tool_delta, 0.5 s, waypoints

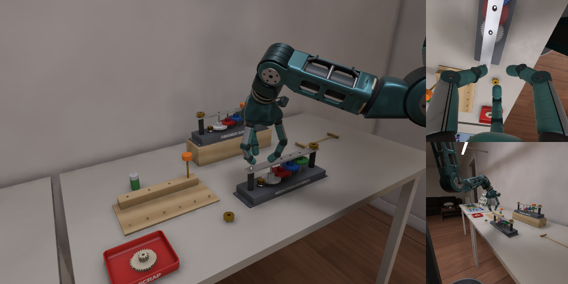R 108 317 633, 0 100 0, 23 0 -97, 38, tips 0 -27 152, 24 14 153, -23 14 152. Base. Camera 1257, -1 40 92, 100 3 0

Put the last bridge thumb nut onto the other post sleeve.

R409546561500499443499t500501499i500500500m500500500 B500500500
